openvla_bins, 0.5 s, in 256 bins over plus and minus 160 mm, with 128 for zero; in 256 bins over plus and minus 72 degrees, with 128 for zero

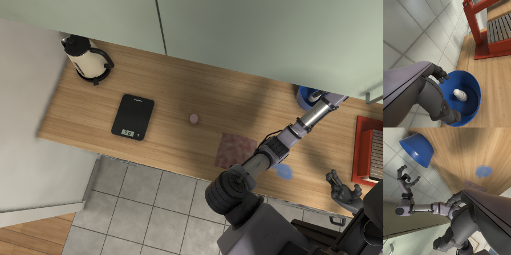R 571 197 915, -46 -69 -56, -47 -35 81, 80, tips 15 -1 124, 25 94 125, 5 94 125, -11 40 66, -27 38 59. L 578 -159 1058, 1 24 97, -90 43 -10, 80, tips 15 0 124, 25 -95 125, 5 -94 125, -11 -40 66, -27 -37 59. Base. Camera 2094, 0 -24 -97

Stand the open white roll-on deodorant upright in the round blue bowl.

128 128 128 128 128 128 213 128 128 128 128 128 128 128 128 128 128 128 128 128 128 128 122 132 119 128 128 128 211 128 128 128 128 128 128 128 128 128 128 128 128 128 128 128 128 128 128
